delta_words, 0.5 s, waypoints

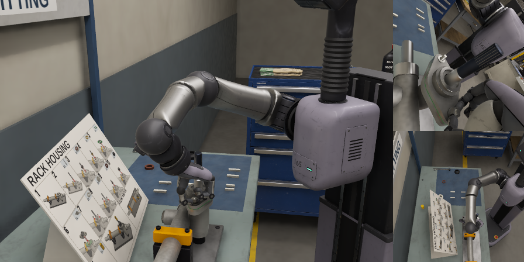R -4 434 807, 0 100 0, 88 0 48, 3, tips 14 25 91, 16 47 91, 5 37 62, -9 34 56. Base. Camera 572, 0 31 95, 100 1 0

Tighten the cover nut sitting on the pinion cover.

R left 1 down 1 near 1 cw 22 close 3t500509498i501494497m501500497r500499497 B500500500
